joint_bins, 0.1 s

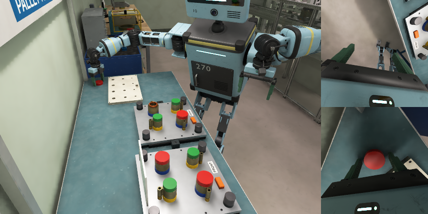R joints 95 88 -87 65 -85 77 -120, 358 -727 894, 0 0 -100, -99 -12 0, 77. L joints -5 123 46 123 121 -85 52, 373 294 1127, 0 0 -100, 0 -100 0, 110. Torso joints 444. Base. Camera 1273 402 1589, -70 -46 -55, -55 84 0

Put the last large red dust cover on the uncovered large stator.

128 128 128 128 128 128 128 85 128 128 128 128 128 128 128 255 128 128 128 128
